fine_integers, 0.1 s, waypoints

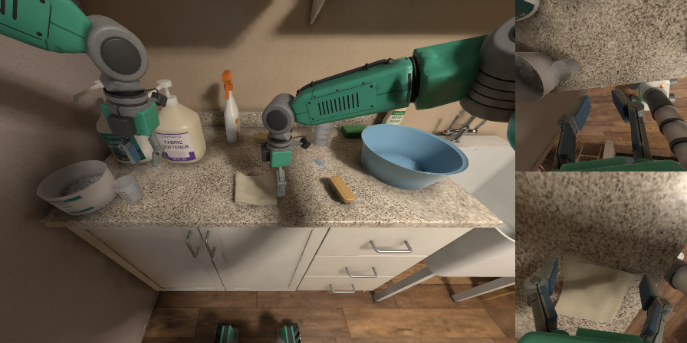R 516 -58 952, 1 -2 -100, -99 -12 -1, 108. L 448 264 1086, 0 21 -98, 0 -98 -21, 34. Base. Head 0 42. Camera 128 1 1338, 74 0 -67, 0 -100 0
51580,-5844,95185,23476,-20738,431,10768,44814,26405,108603,-29350,34,13,3429,0,0,0,6,7330

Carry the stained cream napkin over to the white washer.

51617,-5654,95742,23802,-20296,775,6770,44828,26350,108604,-29377,59,-7,3428,-7,27,-2,-83,7338
